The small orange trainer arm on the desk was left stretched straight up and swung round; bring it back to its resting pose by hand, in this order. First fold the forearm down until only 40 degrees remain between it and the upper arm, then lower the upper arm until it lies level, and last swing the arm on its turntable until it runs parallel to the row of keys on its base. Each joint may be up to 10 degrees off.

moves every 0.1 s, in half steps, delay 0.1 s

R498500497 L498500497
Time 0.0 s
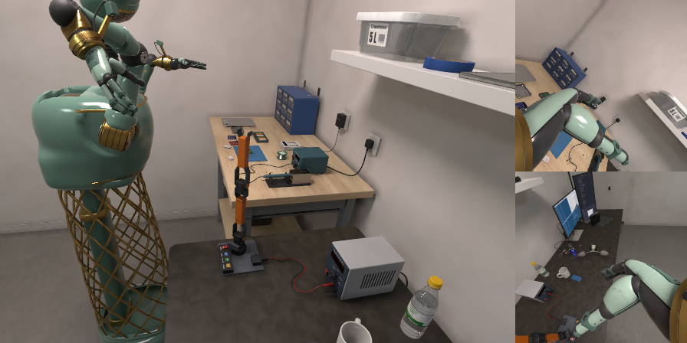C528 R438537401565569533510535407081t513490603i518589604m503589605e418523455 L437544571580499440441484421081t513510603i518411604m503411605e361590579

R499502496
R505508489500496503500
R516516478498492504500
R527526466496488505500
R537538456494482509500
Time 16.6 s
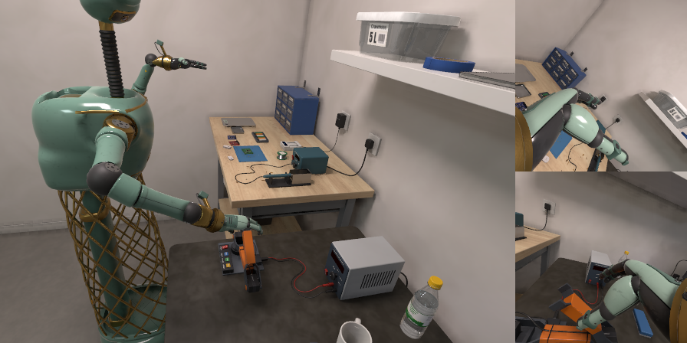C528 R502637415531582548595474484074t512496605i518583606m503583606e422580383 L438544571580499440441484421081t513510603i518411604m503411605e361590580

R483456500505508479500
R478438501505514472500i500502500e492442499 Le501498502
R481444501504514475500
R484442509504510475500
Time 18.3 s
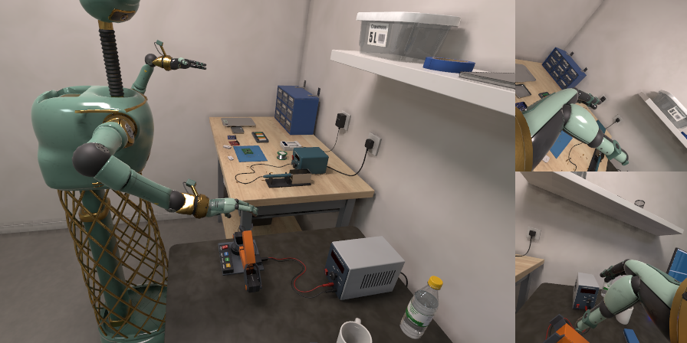C528 R498622415554571546584454472078t512494605i518585606m503585606e418568382 L437544571580499440441484421081t513510603i518411604m503411605e361590579

hold
hold
hold
hold
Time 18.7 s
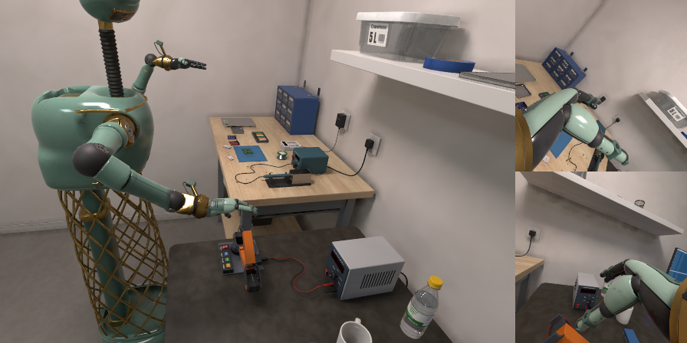C528 R498622415554571546584454472078t512494605i518585606m503585606e418568382 L437544571580499440441484421081t513510603i518411604m503411605e361590579

done
